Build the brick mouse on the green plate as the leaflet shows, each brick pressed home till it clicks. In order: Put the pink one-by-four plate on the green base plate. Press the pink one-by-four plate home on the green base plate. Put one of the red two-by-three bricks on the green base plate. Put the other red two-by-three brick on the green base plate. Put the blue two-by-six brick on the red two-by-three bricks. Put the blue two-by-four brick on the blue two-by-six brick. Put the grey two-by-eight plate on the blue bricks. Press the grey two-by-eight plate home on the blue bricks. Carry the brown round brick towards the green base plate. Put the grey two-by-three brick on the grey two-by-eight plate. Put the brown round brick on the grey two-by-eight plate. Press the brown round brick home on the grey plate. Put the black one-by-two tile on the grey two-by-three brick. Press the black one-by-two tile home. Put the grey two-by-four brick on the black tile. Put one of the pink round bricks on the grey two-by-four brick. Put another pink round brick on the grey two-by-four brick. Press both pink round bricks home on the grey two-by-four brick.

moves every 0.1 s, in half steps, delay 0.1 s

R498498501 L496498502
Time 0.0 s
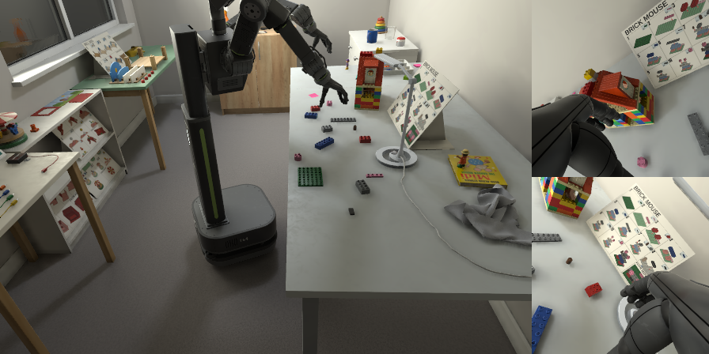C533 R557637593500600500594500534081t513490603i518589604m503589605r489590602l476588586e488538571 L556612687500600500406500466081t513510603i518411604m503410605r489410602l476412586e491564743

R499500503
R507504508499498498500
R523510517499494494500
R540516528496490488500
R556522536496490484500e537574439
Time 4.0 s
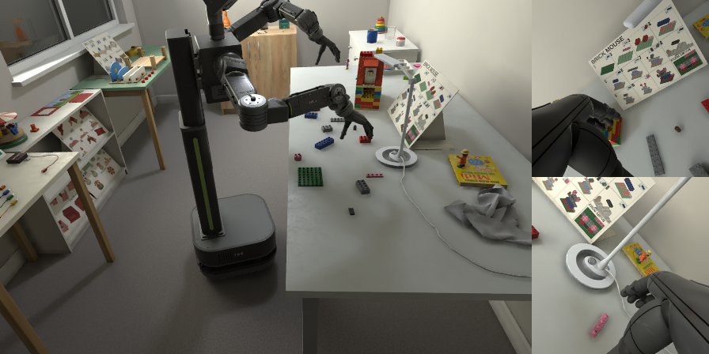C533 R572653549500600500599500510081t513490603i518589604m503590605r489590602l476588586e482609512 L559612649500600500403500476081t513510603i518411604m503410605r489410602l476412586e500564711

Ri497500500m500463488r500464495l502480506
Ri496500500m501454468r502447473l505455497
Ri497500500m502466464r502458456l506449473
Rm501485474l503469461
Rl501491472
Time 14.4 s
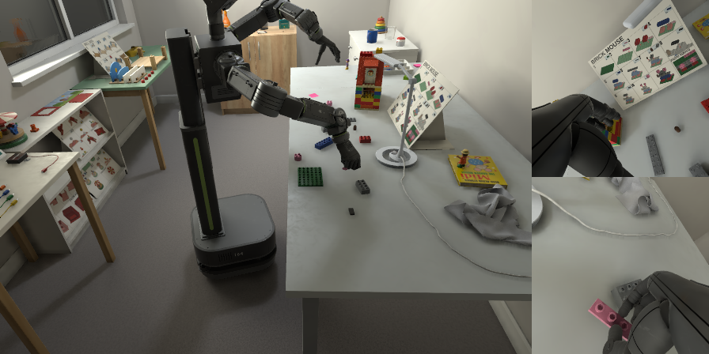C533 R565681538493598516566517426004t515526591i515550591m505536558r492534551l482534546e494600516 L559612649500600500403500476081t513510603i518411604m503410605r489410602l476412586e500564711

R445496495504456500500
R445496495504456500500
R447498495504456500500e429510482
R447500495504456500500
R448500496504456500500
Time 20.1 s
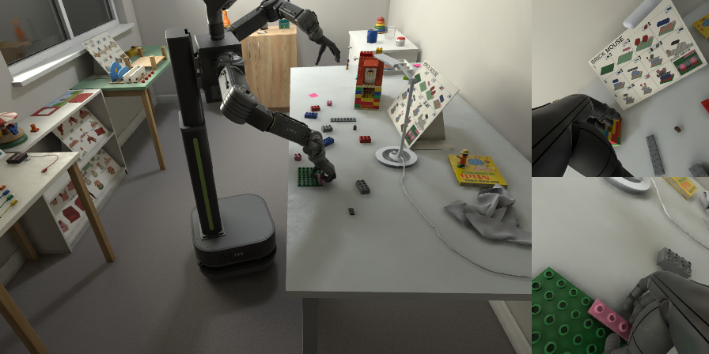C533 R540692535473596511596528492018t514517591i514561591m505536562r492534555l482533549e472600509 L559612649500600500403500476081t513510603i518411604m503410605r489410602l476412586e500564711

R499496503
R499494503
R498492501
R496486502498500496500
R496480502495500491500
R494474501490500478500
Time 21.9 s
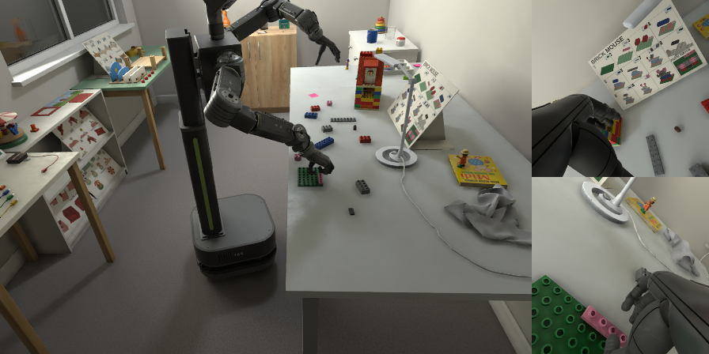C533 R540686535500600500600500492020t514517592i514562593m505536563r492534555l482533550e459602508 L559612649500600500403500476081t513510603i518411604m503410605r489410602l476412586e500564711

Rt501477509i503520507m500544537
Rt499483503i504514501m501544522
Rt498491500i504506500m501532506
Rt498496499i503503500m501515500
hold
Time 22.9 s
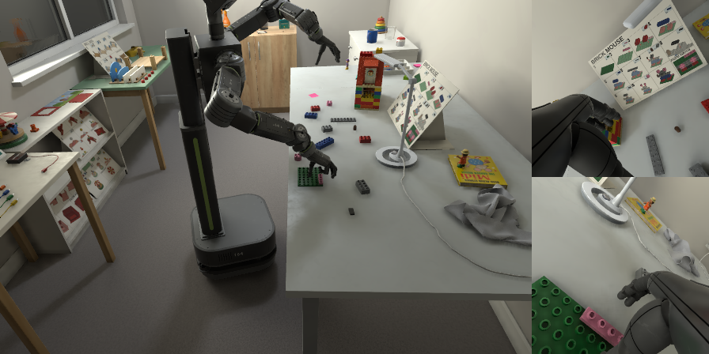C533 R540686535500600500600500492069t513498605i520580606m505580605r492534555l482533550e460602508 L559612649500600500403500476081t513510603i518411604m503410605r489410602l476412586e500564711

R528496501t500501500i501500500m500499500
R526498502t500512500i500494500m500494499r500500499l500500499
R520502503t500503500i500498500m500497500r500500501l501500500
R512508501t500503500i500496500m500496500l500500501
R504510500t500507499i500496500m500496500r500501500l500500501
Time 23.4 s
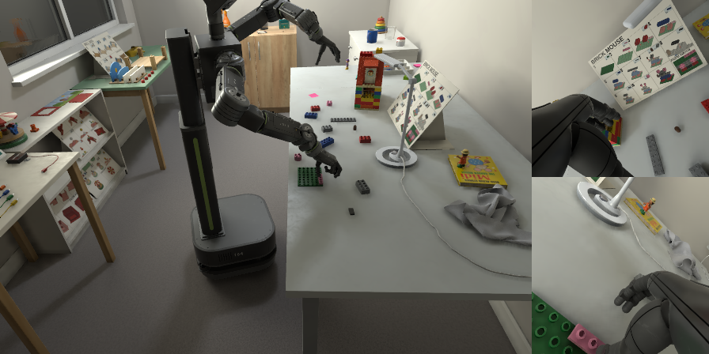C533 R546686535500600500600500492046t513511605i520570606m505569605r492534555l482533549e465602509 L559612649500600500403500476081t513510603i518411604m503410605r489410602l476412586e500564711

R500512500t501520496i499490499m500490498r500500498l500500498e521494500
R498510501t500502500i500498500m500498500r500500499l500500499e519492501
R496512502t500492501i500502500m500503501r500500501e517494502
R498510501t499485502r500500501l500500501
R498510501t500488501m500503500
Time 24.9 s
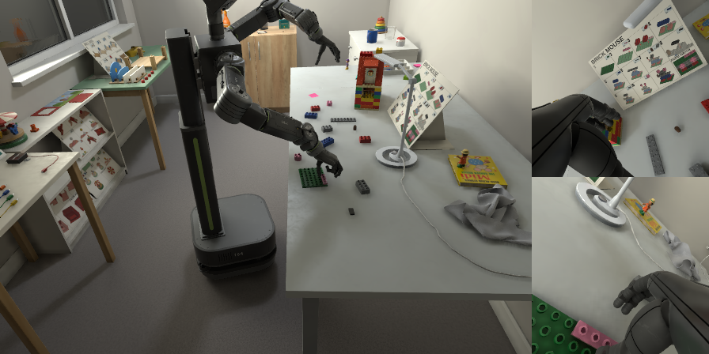C533 R547685535500600500600500492046t513509605i520567605m505568605r492534555l482533550e467600509 L559612649500600500403500476081t513510603i518411604m503410605r489410602l476412586e500564711

Rt500501500
hold
R501498502
R504498500
R512500501
R516502500
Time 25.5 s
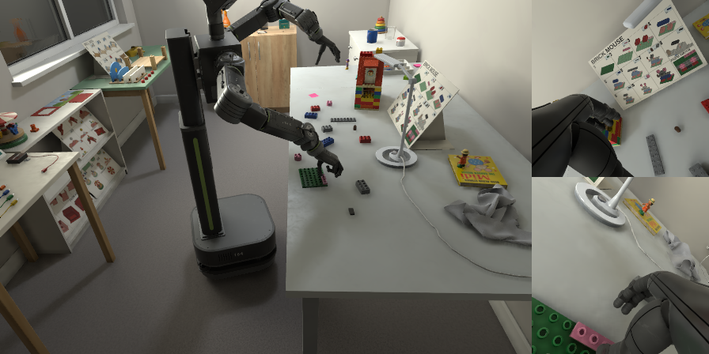C533 R548685535500600500600500492044t513511605i520567605m505568605r492534555l482533550e468600509 L559612649500600500403500476081t513510603i518411604m503410605r489410602l476412586e500564711

R514506501
R509510500
R503512501
R498512501
R498514501
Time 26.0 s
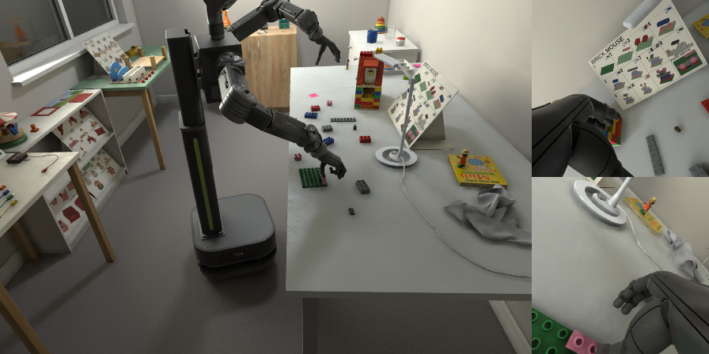C533 R550687535500600500600500492044t513511605i520567605m505568605r492534555l482533550e471600509 L559612649500600500403500476081t513510603i518411604m503410605r489410602l476412586e500564711

R498514501
R497516499
R497516499
hold
R499512498
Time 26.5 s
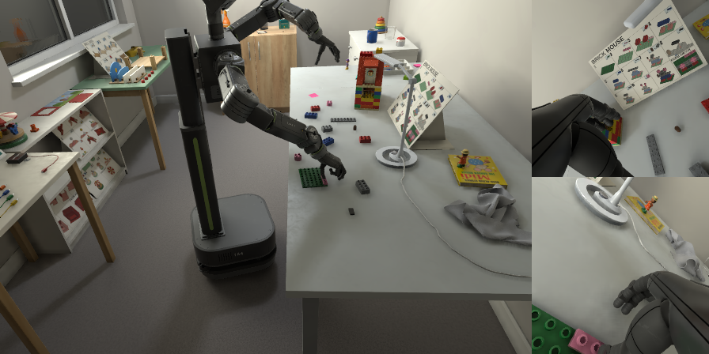C533 R550688535499600500600501492044t511511604i520567605m505568605r492534555l482533550e473600509 L559611649500600500403500476081t513510603i518411604m503410605r489410602l476412586e500564711

R498504496t502500501
R498494496
R496482497t503500501
R496474500
R496476502
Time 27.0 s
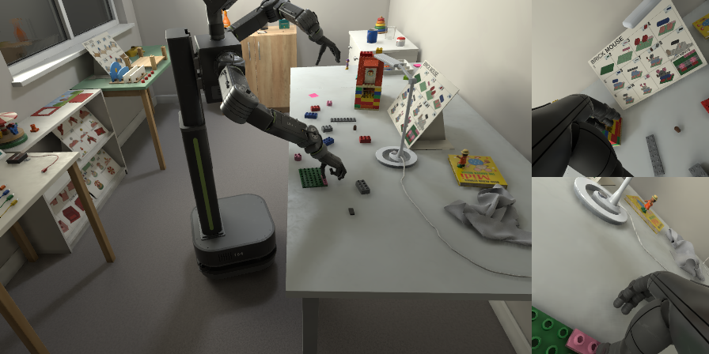C533 R550686535499600500600501492044t514511605i520567605m505568605r492534555l482533550e471600509 L559612649500600500403500476081t513510603i518411604m503410605r489410602l476412586e500564711

Rt499500500
hold
hold
hold
hold
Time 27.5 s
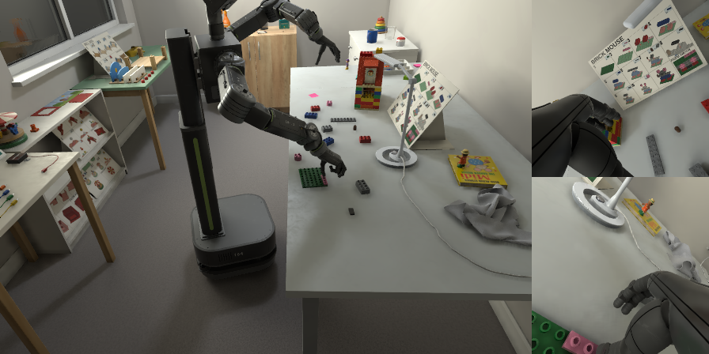C533 R550685535500600500600500492044t513511605i520567605m505568605r492534555l482533550e470600509 L559612649500600500403500476081t513510603i518411604m503410605r489410602l476412586e500564711

hold
R499488503t500494500i500506500m500505500
R501476506t500489500i500511500m500510500
R514470526
R529470550
R552476579m500502500
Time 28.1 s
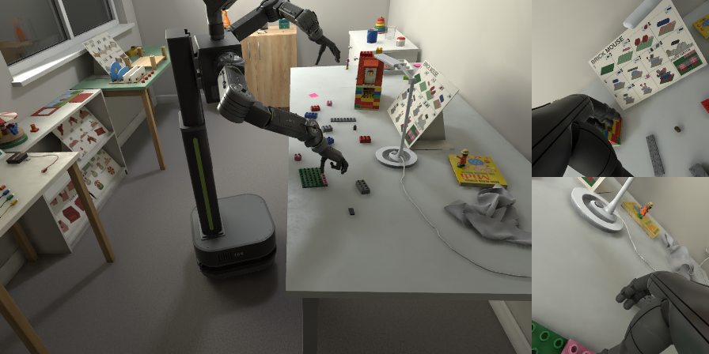C533 R552681539500600500600500492064t513501605i520578605m505577605r492534555l482533550e471599509 L559611649500600500403500476081t513510603i518411604m503410605r489410602l476412586e500564711

R566484601
R576488616
R578490624
R580488627
R581488629499498498500
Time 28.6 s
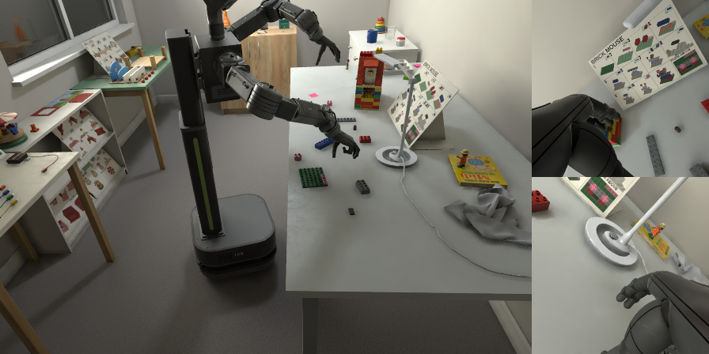C533 R567678560499600500600501492065t513500605i520578605m505578605r492534555l482533550e491601515 L559612649500600500403500476081t513510603i518411604m503410605r489410602l476412586e500564711

R581488629e621502585
R581488629e616500597
R582488626e606500604
R581488625e592504607
R574488617e579506608
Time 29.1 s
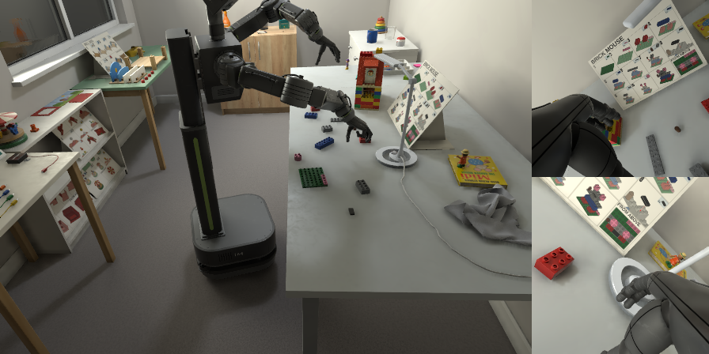C533 R588676591499600499600501493065t513500605i520578605m505578605r492534555l482533550e521602538 L559612649500600500403500476081t513510603i518411604m503410605r489410602l476412586e500565711

R564488606e561506601
R553492585501498497500e547508586
R540494565
R523498538
hold
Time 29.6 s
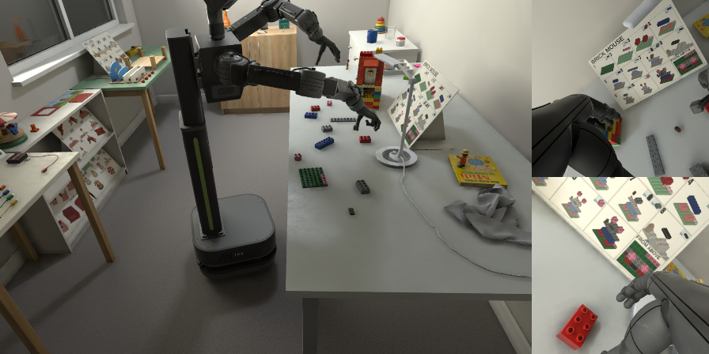C533 R599675609500600500600500494065t513500605i520578605m505578605r492534555l482533550e530603554 L559612649500600500403500476081t513510603i518411604m503410605r489410602l476412586e500564711

R502498504
hold
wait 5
R498498501
hold
hold
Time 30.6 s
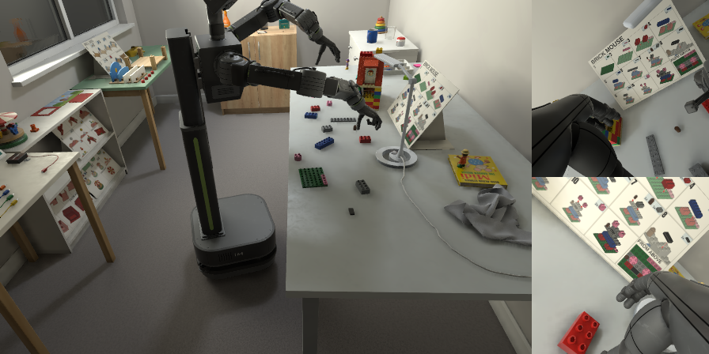C533 R600675610500600500600500494065t513500605i520578605m505578605r492534555l482533550e531603556 L559612649500600500403500476081t513510603i518411604m503410605r489410602l476412586e500564711

R498520508
R496542514
R496554518
R497552515
R497544511
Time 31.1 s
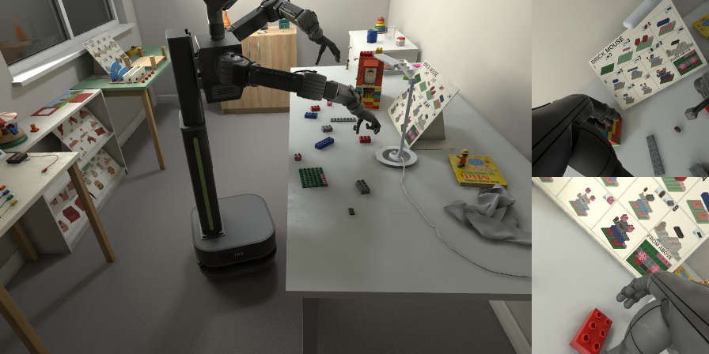C533 R600682612500600500600500494065t513500605i520578605m505578605r492534555l482533550e531607559 L559612649500600500403500476081t513510603i518411604m503410605r489410602l476412586e500564711

R497536506
R497526504
R498516501
R498508501
hold
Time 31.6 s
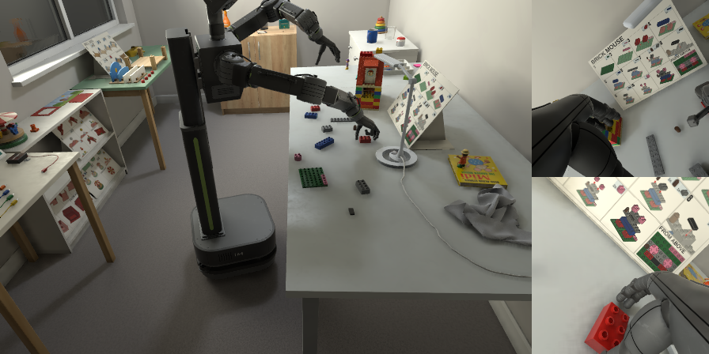C533 R600689613500600500600500494065t513500605i520578605m505578605r492534555l482533550e532611562 L559612649500600500403500476081t513510603i518411604m503410605r489410602l476412586e500564711

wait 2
Rt500504500i500495500m500494500
Rt500510500i500489500m500489500
Rt500510500i500488500m500489500
Rt500509500i500496500m500495500
Rt500503500i500497500m500497500
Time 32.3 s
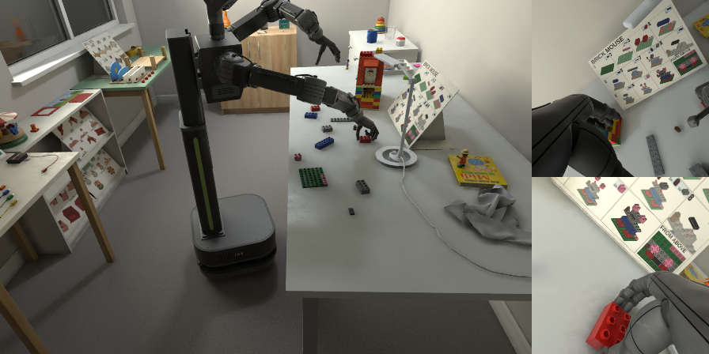C533 R600689613500600500600500494048t513508605i520568605m505568605r492534555l482533550e532612562 L559612649500600500403500476081t513510603i518411604m503410605r489410602l476412586e500564711

Rt500505499i500496499m500496499
Rt501520496i499488498m500489497r500500498l500500498
Rt502534491i499482497m499483495l501500498
Rt503535490r500500497
Rt503532491i498482496m499483495l501501498
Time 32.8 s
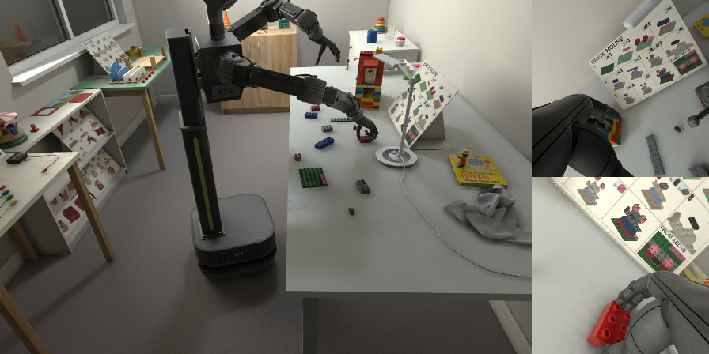C533 R600689613500600500600500494042t513511604i520565605m505566605r492534554l482533548e532612562 L559612649500600500403500476081t513510603i518411604m503410605r489410602l476412586e500564711

Rt502526494i498485497m500486496r500500498
Rt501520497i499489498m500489498r500500498l500500498
R498494501t501515498i500492499m500492499r500500498l500500498
R496486502t501511499i500494499m500494499r500500498e504488503
R496474502t501508499i500495499m500495499r500500498l500500498
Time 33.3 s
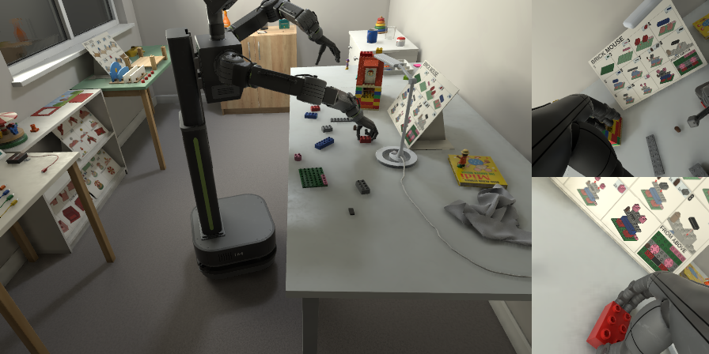C533 R600689613500600500600500494043t513510605i520565605m505565605r492534551l482533546e532612562 L559612649500600500403500476081t513510603i518411604m503410605r489410602l476412586e500564711

R496462500t500507499i500496499m500496499r500501498l500501499
R497452499t500510499i500495500m500495499
R497444499t501515499i499493500m500493499
R498452501t501520497i499491499m500491498r499501499l500501499
R498470501
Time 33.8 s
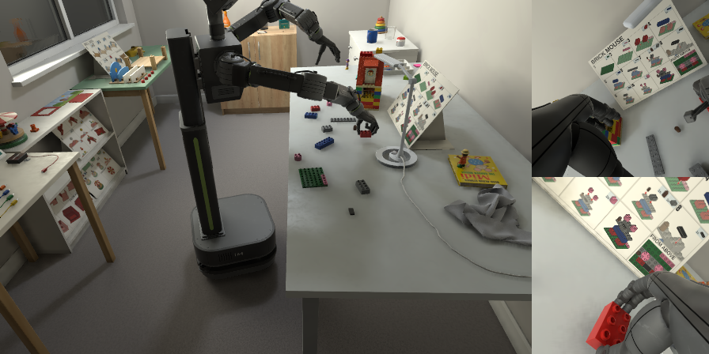C533 R600681613501600500600499494043t513509604i520565606m505565605r492535548l482534544e532607560 L559612649500600500403500476081t513510603i518411604m503410605r489410602l476412586e500564711

Rt501516498i499492499m500492498
Rt501515498i499493499r500501499
Rt501513499m499493498
Rt501512499i500494499
R485498490m500494499
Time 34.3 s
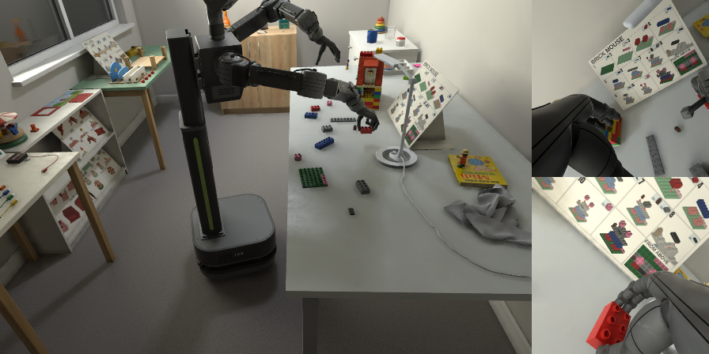C533 R600678613500600500600500494043t513509605i520565606m505565605r491536547l482535543e532605559 L559612649500600500403500476081t513510603i518411604m503410605r489410602l476412586e500564711

R467498468t501513499
R444500439500498500500t501516498i499493499m500493498e470488432
R424500414
R408500397501496502500t501515498
R400500390499496503500
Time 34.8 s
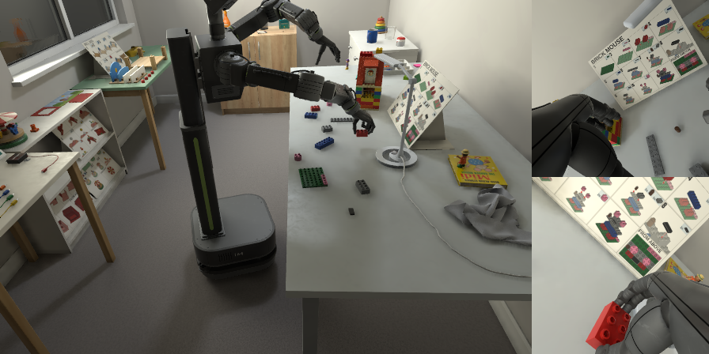C533 R592678604501600500600499495043t513509605i520565605m505565605r491536547l482535543e527603548 L559612649500600500403500476081t513510603i518411604m503410605r489410602l476412586e500564711

R396500388499496503500
R395500386498496501500
R395500386498496501500
R395500386499496503500
R395500386499496503500
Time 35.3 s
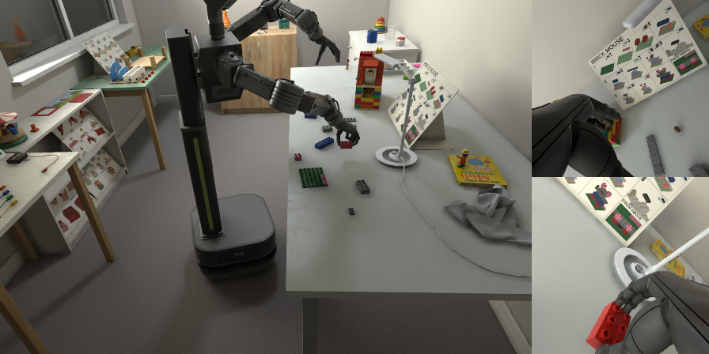C533 R570678579501600500600499498043t513510604i520565605m505565605r491536547l482535543e505602523 L559612649500600500403500476081t513510603i518411604m503410605r489410602l476412586e500564711

R395500386501494502500
R395500386e341492450
R397498385500496500500t500514499
R403498391500496500500
R409500399498496501500
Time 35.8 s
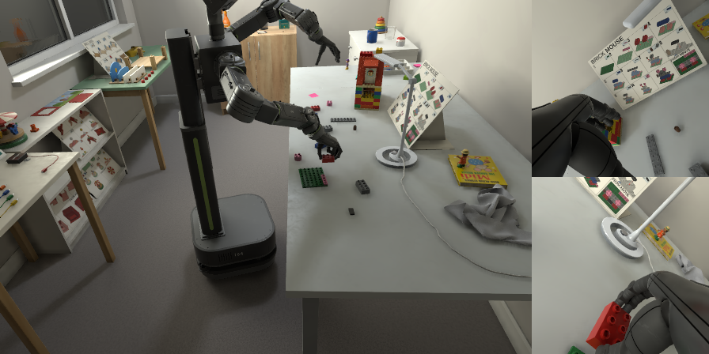C533 R547678553500600500600500501043t513509605i520565605m505565605r491536547l482535543e472600509 L559612649500600500403500476081t513510603i518411604m503410605r489410602l476412586e500564711

R425510416t500516498e402478499
R445524441499498503500t500517498
R467530463i500492499
R484524483t501517498
R493512495t501516498
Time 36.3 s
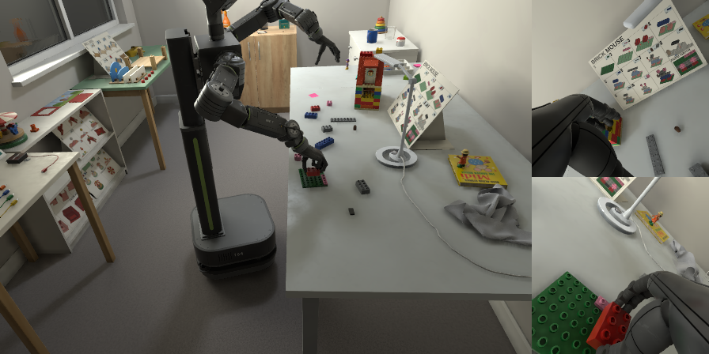C533 R533681536500600500600500503043t512510605i520565605m505565605r491536547l482535543e452596509 L559612649500600500403500476081t513510603i518411604m503410605r489410602l476412586e500564711

hold
hold
R498498501
hold
Rt502515498i499493499
R498500501499500498500
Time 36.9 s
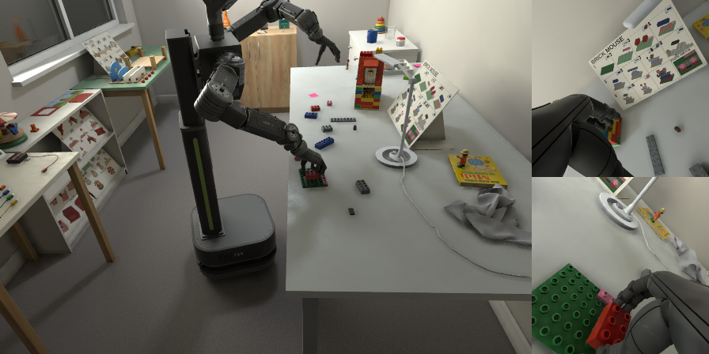C533 R532683535499600500600501503043t513509605i520565605m505565605r491536547l482535543e452597509 L559612649500600500403500476081t513510603i518411604m503410605r489410602l476412586e500564711

R497504499
R499508498498500496500
R499514498
R497514499
R496512500
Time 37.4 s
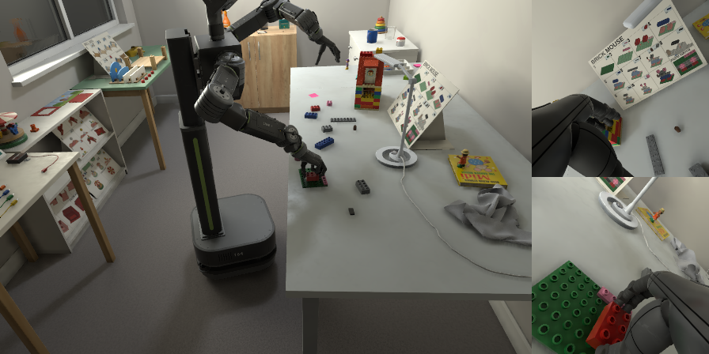C533 R532686535501600499600499503043t513509605i520565605m505565605r491536547l482535543e453598509 L559612649500600500403500476081t513510603i518411604m503410605r489410602l476412586e500564711

R498508501
hold
hold
hold
R496496502
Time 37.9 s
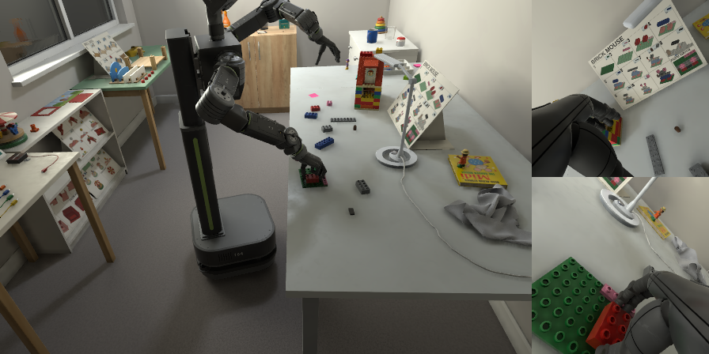C533 R532687535501600499600499503043t513509605i520565605m505565605r491536547l482535543e453599509 L559612649500600500403500476081t513510603i518411604m503410605r489410602l476412586e500564711

R498494501500498500500
R498496501
R498500501
hold
hold
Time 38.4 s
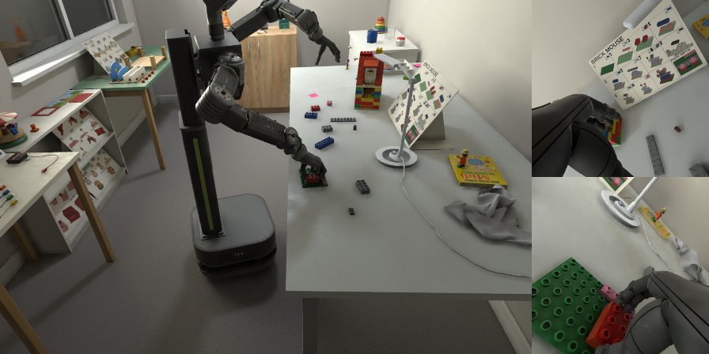C533 R532687535501600499600499504043t513509605i520565605m505565605r491536547l482535543e453599509 L559612649500600500403500476081t513510603i518411604m503410605r489410602l476412586e500564711

hold
R498496501
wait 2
R498500501
R498502501
hold
